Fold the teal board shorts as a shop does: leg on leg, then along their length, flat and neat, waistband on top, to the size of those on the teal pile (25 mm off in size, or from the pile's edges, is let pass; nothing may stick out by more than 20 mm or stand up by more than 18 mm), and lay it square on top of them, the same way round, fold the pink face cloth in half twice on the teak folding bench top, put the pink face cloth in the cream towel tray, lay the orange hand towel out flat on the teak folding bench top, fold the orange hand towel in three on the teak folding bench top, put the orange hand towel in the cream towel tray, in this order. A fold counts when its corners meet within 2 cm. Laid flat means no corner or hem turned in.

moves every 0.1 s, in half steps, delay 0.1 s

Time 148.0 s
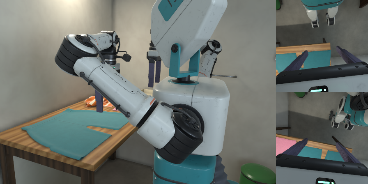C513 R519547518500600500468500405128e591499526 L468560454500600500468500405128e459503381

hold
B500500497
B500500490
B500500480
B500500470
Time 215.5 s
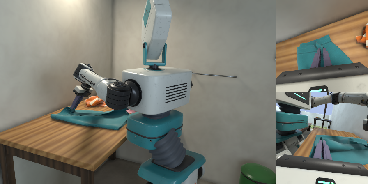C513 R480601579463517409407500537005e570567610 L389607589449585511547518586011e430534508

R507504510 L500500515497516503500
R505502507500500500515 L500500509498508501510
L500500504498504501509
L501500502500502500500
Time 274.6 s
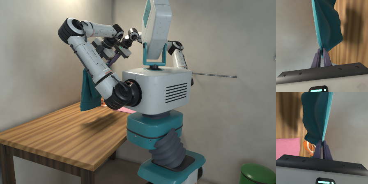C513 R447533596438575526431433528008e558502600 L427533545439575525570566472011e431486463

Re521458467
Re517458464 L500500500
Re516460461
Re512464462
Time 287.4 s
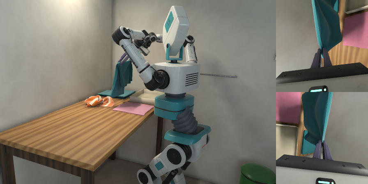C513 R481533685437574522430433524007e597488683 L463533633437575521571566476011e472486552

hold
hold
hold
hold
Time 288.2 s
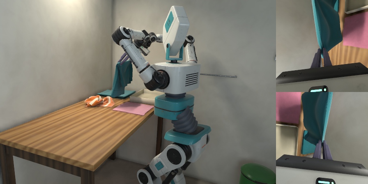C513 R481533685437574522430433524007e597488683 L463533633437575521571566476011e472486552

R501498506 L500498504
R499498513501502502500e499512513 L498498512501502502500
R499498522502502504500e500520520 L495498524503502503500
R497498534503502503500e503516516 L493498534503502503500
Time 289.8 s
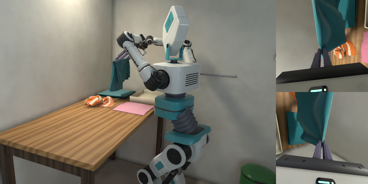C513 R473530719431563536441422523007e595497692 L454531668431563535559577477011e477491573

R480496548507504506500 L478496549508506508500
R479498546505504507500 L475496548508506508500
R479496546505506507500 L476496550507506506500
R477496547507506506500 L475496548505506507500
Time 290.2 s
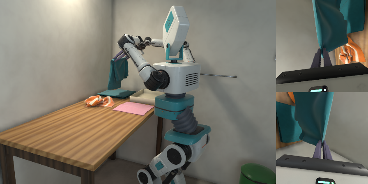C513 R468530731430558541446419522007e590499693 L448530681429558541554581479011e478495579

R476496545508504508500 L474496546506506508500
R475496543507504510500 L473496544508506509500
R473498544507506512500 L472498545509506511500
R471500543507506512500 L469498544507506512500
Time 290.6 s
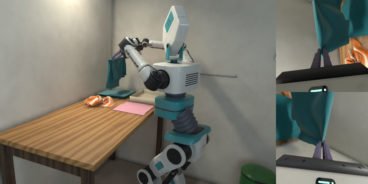C513 R463529742428552546451415520007e585502694 L442530691428552546549585480011e479499585

R469502544508506514500e473522508 L469500544508506514500
R469502544510506513500e471524508 L467502545510506513500
R466504543510506513500 L466504543510508513500
R464506542508506514500 L463506540508506514500
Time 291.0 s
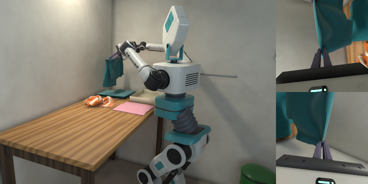C513 R456530751426542552460410516007e579506695 L435530701426542552540590483011e479504591

R461508541507506512500 L464508542507506512500
R462508543507506512500 L464508542509506511500
R463508540508506514500e456538499 L462508538510506513495
R464508538508506514500e456542499 L461510536508506514495
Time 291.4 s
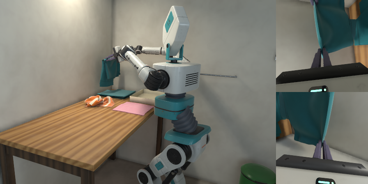C513 R447533760425533557469406513007e569512695 L427532710425533557531594487009e480511596

R469508533507506510500 L468508531507506510495
R474504525506504508500 L473506523506504508500
R481502517505504507500 L480502515505502507500
R488502512504504505500 L489500509504502505500
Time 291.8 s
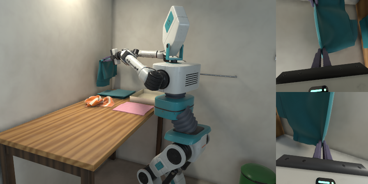C513 R441534766424526560475404510007e560519694 L421534716425525561524596490008e481519600

L495500502
R499498503 L497498499
L499498498500500500500
L500498500
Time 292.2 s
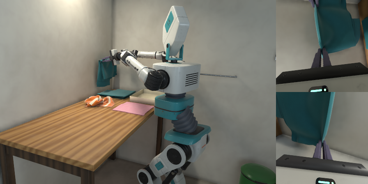C513 R439535768425523562477403509007e558521693 L419535717425523562522597491008e481521601

hold
hold
hold
hold
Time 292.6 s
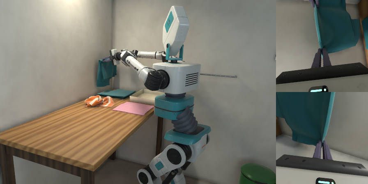C513 R439535768425523562477403509007e558521693 L419535717425523562523597491008e481521601

hold
hold
hold
hold
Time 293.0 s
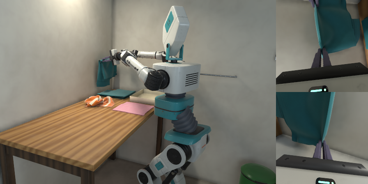C513 R439535768425523562477403509007e558521693 L419535717425523562523597491008e481521601

hold
hold
hold
R498502501 L497504499
R497508503 L496508500
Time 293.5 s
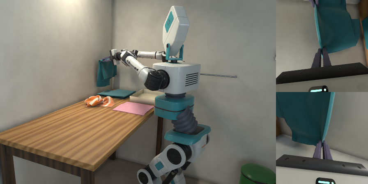C513 R439535768425523562477403509007e558521693 L419535717425523562523597491008e481521601

R495514504 L494516501
R495520504 L496522502
R495528504 L496528502
R497534503 L498534501
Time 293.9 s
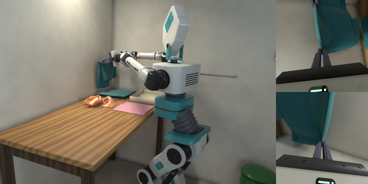C513 R438539768425523562477403509007e557523693 L418539718425523562523597491008e481523602

R503536501498500501500 L503538497499500498500
R510538498498500496500 L508538494498500496500
R515536495498500495500 L514536492498500496500
R519536494498500495500 L520536491498500496500
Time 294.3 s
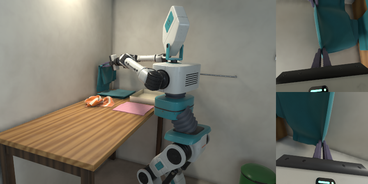C513 R439547768425525561476404510007e558526695 L419547717426525562524597490008e479525601

R523534492498500495500 L522534490498500495500
R525534491498502495500 L522532490498498495500e500492496
R526532491498502495500 L526532489498498495500
R528530490498500495500 L527532488497500493500
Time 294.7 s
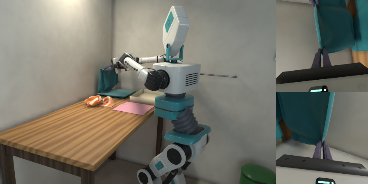C513 R444555766427529561472405512007e563526698 L424555715426528561528595489008e478524600

R528530490498500495500 L526532489497500493500
R526530491498500495500e526494509 L526532489497500493500
R526530491497500493500 L527532488497500493500
R528530490499500492500 L527530488497500493500
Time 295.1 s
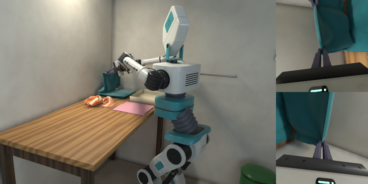C513 R450562764428534560468406513007e569526701 L430563713428534561533593487008e476523599

R528530490499502492500 L527530488497500493500
R528532490496502491500 L527530488496500491500
R528530490496500491500 L527530488496500491500
R530530489496500491500 L527530488497500493500
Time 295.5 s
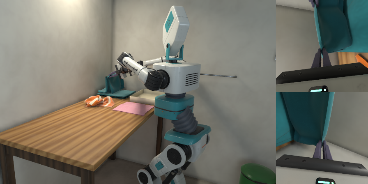C513 R456569761430540560462409516007e574526702 L436569710431540560539591485008e475523598

R530530489496500491500 L529532487497500493500
R530530489497500493500 L529530487497498493500
R530530489499500492500e524512509 L527530488496498491500
R528532490498500490500e521512508 L530530489494500492500
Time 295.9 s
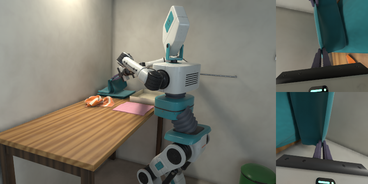C513 R462575759432544558457411518007e579526704 L442575708432544559543589483008e475523598

R527532488496500491500 L527530488495500493500
R527530488496502491500 L527532488497500493500
R530530489496502491500 L529532487496500491500
R528530490496500491500 L529530487496500491500
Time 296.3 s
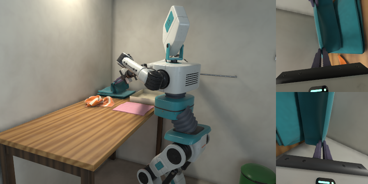C513 R469582756436550558451415520007e583527705 L448582706435550558548585481007e475524598

R528530490496500491500 L528530490496500491500
R530530489496500491500 L527532488496500491500
R529532487496500491500 L529530487496500491500
R527532488498500490500e518518505 L529530487496500491500
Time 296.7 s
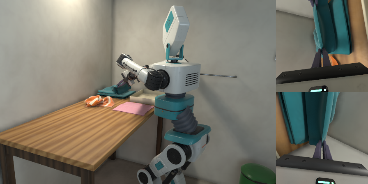C513 R475589754439556556446419522007e587528706 L454589703439556556554581478007e474525598

R528532490498500490500 L527530488496500491500
R528532490496500491500 L527532488496500491500
R528530490496500491500 L527530488496500491500e502506505
R526530491496500491500 L526530489496500491500e504502505
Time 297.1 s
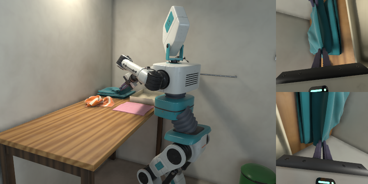C513 R482596751443562554440424524007e591531707 L462597700444562554560576476007e474527598

R523526492496502491500 L522526490496500491500e502506505
R516522493497502493500 L516522493497500493500
R511516495498500495500 L511516495498500495500
R508512499 L507510497
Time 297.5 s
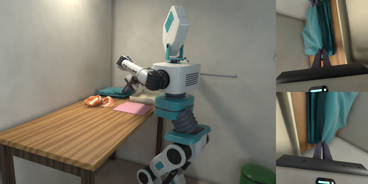C513 R486601749447566553436428526007e592531707 L466602698447566553564572474007e474528599

hold
L502504499
hold
hold
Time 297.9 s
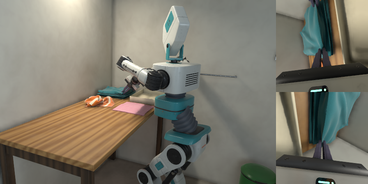C513 R487603749448567552435429527007e593531707 L467603698448567553565571474007e474529599

hold
R504506494501500497500 L504504494499500498500
R508510488 L506508489497500497500
L505506491
R502504499499500498513 L503504497499500498513
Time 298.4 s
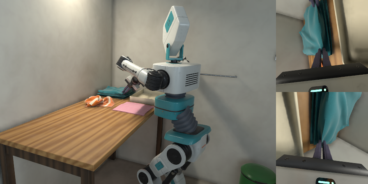C513 R488603748448567553434429526007e593531707 L467603697448568552565571473007e474529599

R500502500
R500500500499500498525 L499502498499498498525
R500498500 L499500498
L500498500
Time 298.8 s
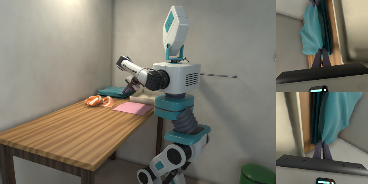C513 R488604747449568552434430526007e593531707 L468603697448568552566571474007e473529599

R500498500
hold
hold
R502500499 L502498499
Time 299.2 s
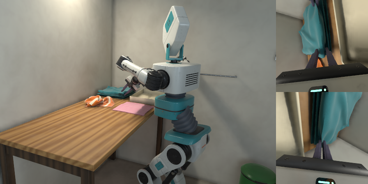C513 R488603747449568552434430526007e593531707 L468603696448568552566570474032e474528598

R508488492499502492500e497494499 L508488492499502492500
R513476484497504484500e492488497 L514478483495504485500
R513472479496504480500e487482495 L515472480496504480500
R514474481495502478500 L514472481495502478500
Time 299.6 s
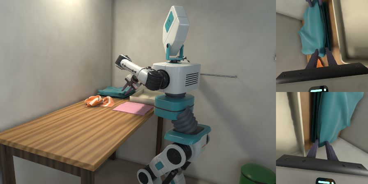C513 R490601746454572552430434528032e593530707 L470601695453572551570566472032e471526596

R506470484493502479500 L505472482493502479500
R495468485494500481500 L497468484494500481500
R491466484494500481500 L492466486492500482500
R494468485493500484500 L492470486493500484500
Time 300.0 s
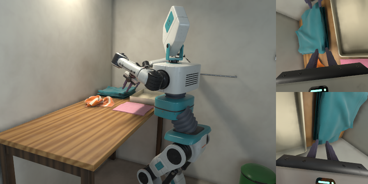C513 R492595742465579550422446531032e588524705 L471595691465580549578554468032e466523590

R496482491495500489500 L494482492495500489500
L499494498
R498500501
hold
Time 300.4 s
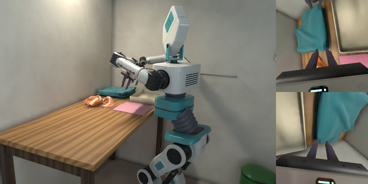C513 R490590739473585546417456533032e582521703 L470590689473585546583544466032e464522587

hold
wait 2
L499500498
hold
hold
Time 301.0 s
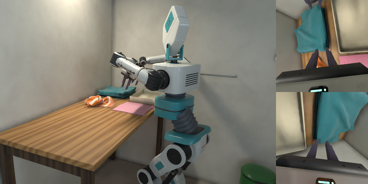C513 R490590740473584546417455533032e582521703 L470590689473585546583545466032e464522587

hold
R502500505498500501497 L499502503501500497497
R502502510497500499500 L497502508501500493489
R501504517495498498500 L495504513499502487500
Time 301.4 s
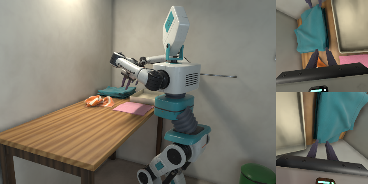C513 R491590740473585546417455534032e583522703 L470590689474585546584543467032e464523587

R501506523495498498500 L496506517498502481477
R503512527492498497480 L498512520500502474500
R505520526489496496471 L498518520501504471491
R502524521489496496500 L500524515500504474500
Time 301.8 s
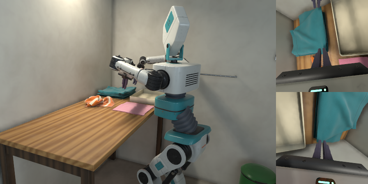C513 R491591745474587541416459535008e582524704 L469591692487588545588531465008e463528588

R504528514492498497500 L502528510500502480500
R503530507 L503532507500500489500
R502532504 L502532504
R502526504 L503526501
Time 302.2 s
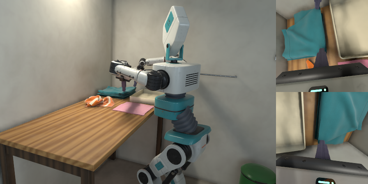C513 R492598748475590536414463535000e580527705 L469598695501589545592517463000e462536590

R501518502 L500518500
R500508500 L500508500
L500502500
R500500500
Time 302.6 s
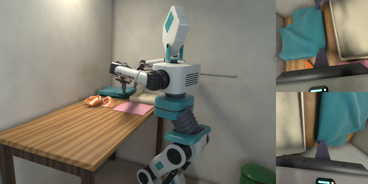C513 R492602748475590536414463535000e580529705 L469602695501589545591517464000e462538590

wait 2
R500504500 L500502500
R500506500 L500506500
R500506500 L500508500
R500506500 L500508500
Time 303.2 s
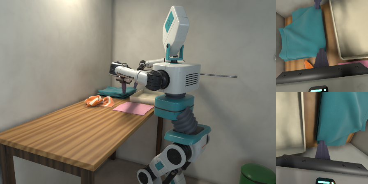C513 R492602749475590536414463535000e580529705 L469602695501589545591517464000e462538590

R500508500 L500506500
R500508500 L500506500
R500508500 L500508500
R500508500 L500508500
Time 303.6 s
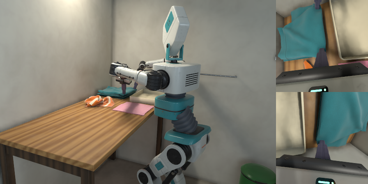C513 R492604749475590536414463535000e580530705 L469604695501589545591517464000e462539590

R500506500 L500508500
R500506500 L500508500
R500508500 L500508500
R500508500 L500510500
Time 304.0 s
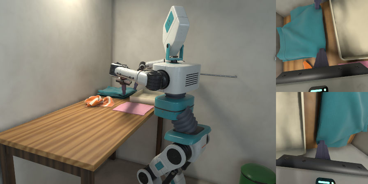C513 R492605748475590536414462535000e580531705 L469605695501589545591518464000e462539590

R500508500 L500512500
R500508500 L499512498
R500508500 L499514498
R500508500 L499516498
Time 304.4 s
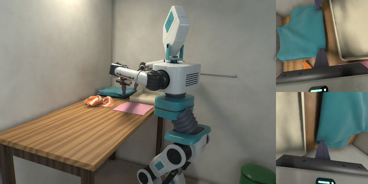C513 R492607748475590536414462535000e580531705 L469606695501589546591518464000e462540590

R500500500 L500500500500500500500
hold
hold
hold
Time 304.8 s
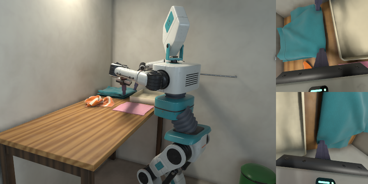C513 R492607748475590536414462535000e580531705 L470605695500589546591519464000e462539590

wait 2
R499504503500498500500 L498510496497500497500
R499506503 L500516496
L499516498497500497500
R500506500 L498518496
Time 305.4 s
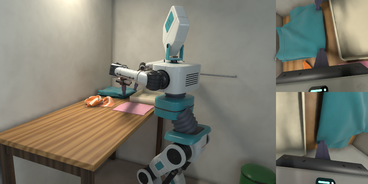C513 R492607748475590536414462534000e580532705 L470606695501589546591517463000e462540590

hold
hold
hold
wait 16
R498482501 L498500496496500500500
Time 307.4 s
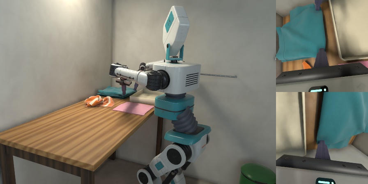C513 R492607748475590536414462534000e580532705 L470606695502589546591517463000e462540590

R497458499 L502482499
R493446490 L507462512
R492446477497500499500 L515450524502500499500
R490464467492498497500 L519462533511502495500
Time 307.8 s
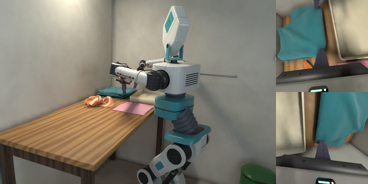C513 R491600747475590536414462534000e580529705 L470602696502590544591516463000e463538591

R486484463486496497500 L516478537520504491500
R490494476489496500500 L508492523516502493500
hold
hold
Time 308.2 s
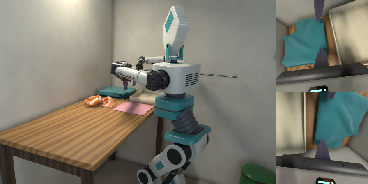C513 R489595741475592529413466535000e579527704 L473596702506585552591516463000e464538592

R500502500 L498502501
hold
hold
hold
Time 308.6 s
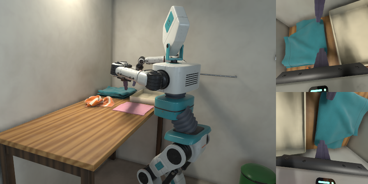C513 R489595741475593528413466535000e579527704 L473596703507584553592516463000e464539592

hold
L500498500
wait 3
R492504473492498501500 L507502497508502499500
R486508443483494505500 L515506494516504497500
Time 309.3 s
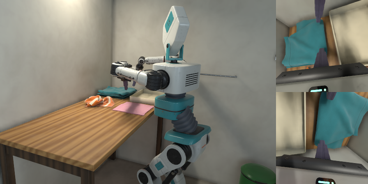C513 R489595741475593528413466535000e579527704 L473596703507584553592516463000e464538592

R484512433481492506500 L510524493512502497500
R484514439484494507500 L504540498
R490530463489496505500 L499546503
R497542488 L495538502
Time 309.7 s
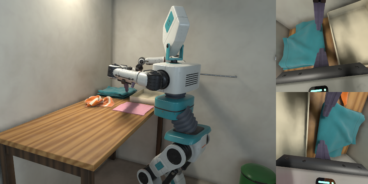C513 R486597729471594517413466535000e580529705 L475599702509580560591518463000e459542587

R496546502e494512501 L493526503
R493542503 L493516503
R493530503
R493518503
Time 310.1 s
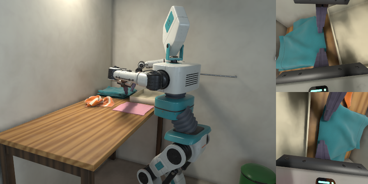C513 R485605726469594513413466535000e579532705 L474606702509580560591518463000e460545588

hold
L496508500
hold
hold
hold
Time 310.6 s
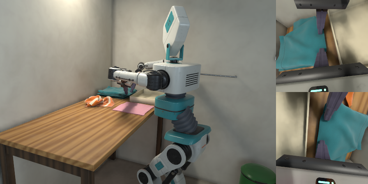C513 R484608727469594513413466535000e578533705 L474606702509579560591518463000e460546588

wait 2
L497504499
L497484499
R498502501 L498464501
R498480501 L506462515504500500500
R501458502 L516472528507502501500
